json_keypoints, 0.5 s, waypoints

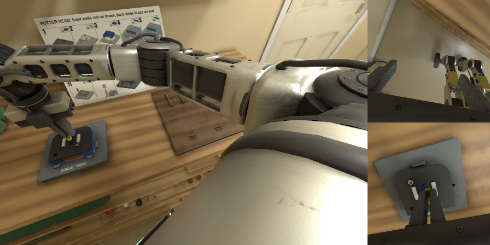R 507 17 78, 0 0 -100, -41 -91 0, 7. L 310 342 224, 0 0 -100, -7 -100 0, 110. Base. Head -44 51. Camera 95 -52 431, 46 -44 -78, -69 -72 0
{"right": {"points": [507.4, 17.2, 197.7, 512.4, 29.4, 77.6, 501.4, 5.1, 77.7]}, "left": {"points": [310.5, 341.8, 343.9, 305.9, 277.3, 223.7, 314.8, 406.9, 224.0]}, "base": [0.0, 0.0, 0.000], "head": [-0.762, 0.890]}

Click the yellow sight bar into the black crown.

{"right": {"points": [512.2, 23.4, 183.9, 516.5, 33.4, 63.9, 508.6, 15.0, 63.8]}, "left": {"points": [310.6, 341.3, 343.8, 306.0, 276.6, 223.8, 314.9, 406.3, 223.9]}, "head": [-0.759, 0.889]}
